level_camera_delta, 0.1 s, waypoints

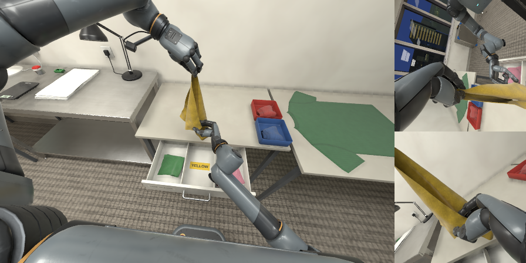R 0 455 408, -84 24 48, 49 0 87, 12, tips 17 32 123, 25 61 125, 6 61 125, -13 40 66. L -14 220 455, 41 85 33, -72 9 68, 0, tips 18 -45 121, 24 -57 124, 6 -53 123, -14 -43 56. Base. Head 6 50. Camera 1484, 0 77 64, 100 0 0

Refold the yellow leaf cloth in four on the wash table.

R502501499500499499499t500500500i500500499m500500500r500500499 L500500500500498500500t501490495i499508497m500505497r500500500 B499500500 E501500
